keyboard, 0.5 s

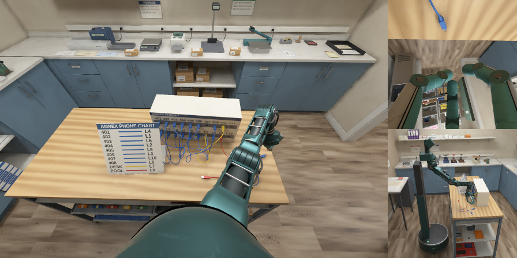R 403 641 447, 56 79 26, 25 -46 85, 18, tips 0 -8 152, 24 14 153, -14 8 153. Base. Head 0 50. Camera 800, 0 77 64, 100 0 0

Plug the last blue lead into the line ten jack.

> f55
